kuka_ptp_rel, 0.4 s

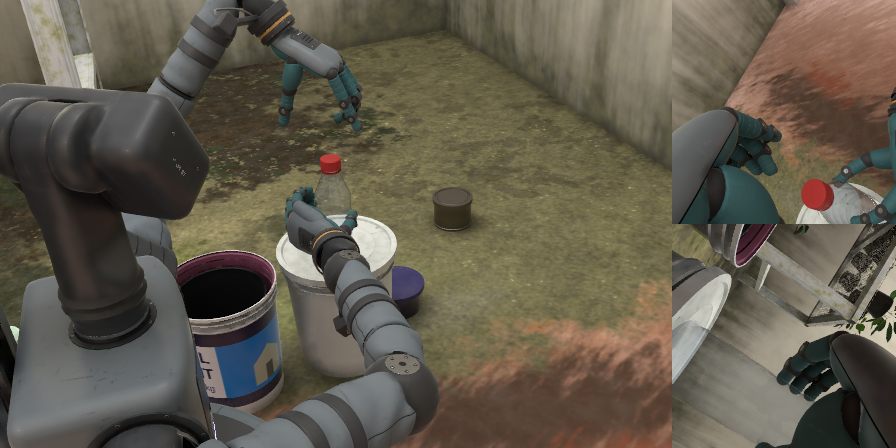R joints 79 -21 -94 68 3 0 -9, 361 399 337, 61 78 -10, -79 62 0, 53, tips 15 12 124, 20 80 125, 4 80 125, -12 80 122, -28 76 109. L joints -42 103 89 74 110 -106 -27, 363 408 494, 0 0 -100, -82 57 0, 86, tips 15 12 123, 18 -105 124, 4 -72 118, -12 -82 121, -27 -92 108. Torso joints 5. Camera 132 -583 927, 20 83 -52, 95 -28 -9

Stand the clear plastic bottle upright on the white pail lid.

R: GRIP(37.8)
L: GRIP(71.8)
L: SET_index({index_x -1.0, index_y 0.0, index_z -0.1})
L: SET_middle({middle_x 1.6, middle_y 7.5, middle_z -21.8})
L: SET_ring({ring_x 1.8, ring_y 15.4, ring_z -38.6})
L: SET_little({little_x 3.8, little_y 28.1, little_z -47.7})
